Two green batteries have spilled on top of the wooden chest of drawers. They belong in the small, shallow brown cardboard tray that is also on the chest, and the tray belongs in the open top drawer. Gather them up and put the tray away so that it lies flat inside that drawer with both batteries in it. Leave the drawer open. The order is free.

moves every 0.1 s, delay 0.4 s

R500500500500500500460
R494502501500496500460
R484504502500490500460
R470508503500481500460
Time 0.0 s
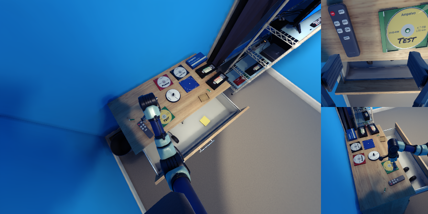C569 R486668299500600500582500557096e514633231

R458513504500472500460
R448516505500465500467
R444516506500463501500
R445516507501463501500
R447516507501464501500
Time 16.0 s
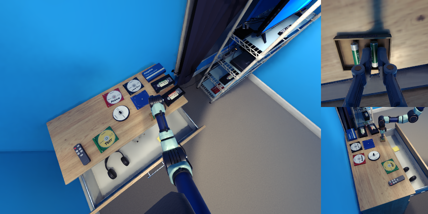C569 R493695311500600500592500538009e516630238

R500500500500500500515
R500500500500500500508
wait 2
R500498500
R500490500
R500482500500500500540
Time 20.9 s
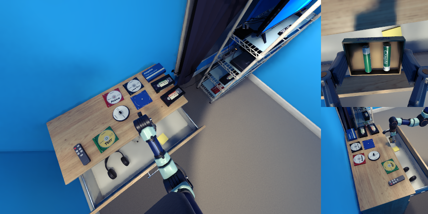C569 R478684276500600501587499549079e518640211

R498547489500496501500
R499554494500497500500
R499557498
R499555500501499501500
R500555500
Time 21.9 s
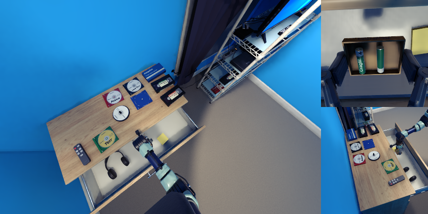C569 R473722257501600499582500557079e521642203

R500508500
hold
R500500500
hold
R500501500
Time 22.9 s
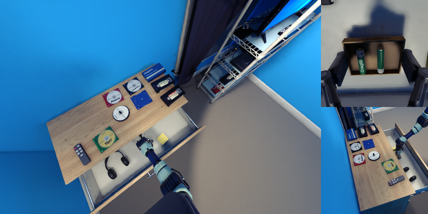C569 R472741257500600500582500557079e515640210

R500506500
hold
hold
R501502500500500500514
hold
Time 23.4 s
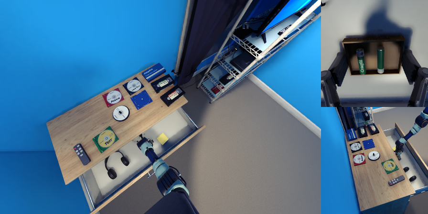C569 R472747257500600500582500557079e511639214

hold
R499500500
R500499500
R500493500
R500485500
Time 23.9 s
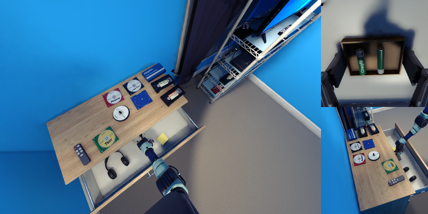C569 R473748257500600500582500557089e511638215

R500476499
R500466500
R500456500
R500447500
R500441499
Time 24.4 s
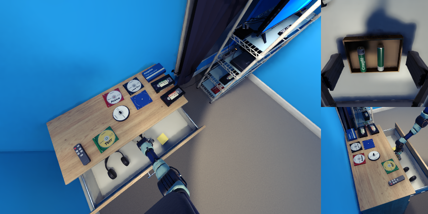C569 R472745257500600500582500557093e513639212

R500438499
R499438499
R499439500
R500444500
R501451501
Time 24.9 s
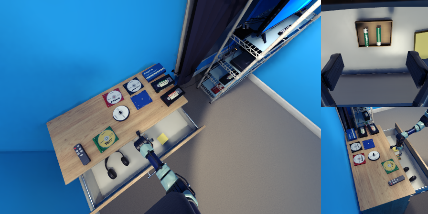C569 R472720257500600501582500557093e522642202

R501464500
R500476501
R500489500
R499496500
hold
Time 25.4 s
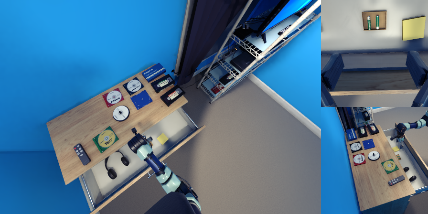C569 R472691257500600501582500557093e524642200

R500500500
hold
hold
hold
hold
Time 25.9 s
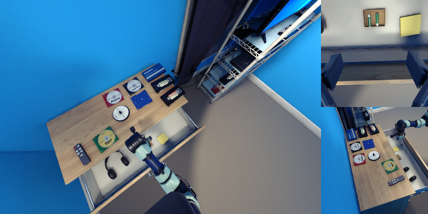C569 R472685257500600500582500557093e523642201

hold
hold
hold
hold
hold
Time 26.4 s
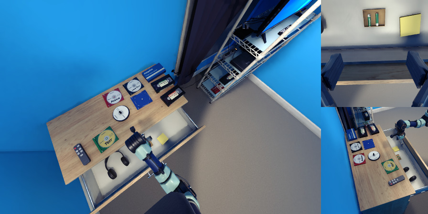C569 R472685257500600500582500557093e523642202

hold
hold
hold
hold
hold
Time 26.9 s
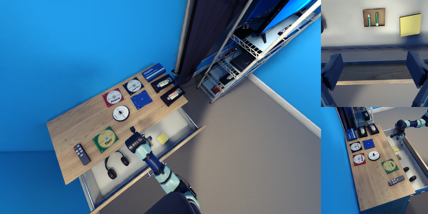C569 R472685257500600500582500557093e523642202

done
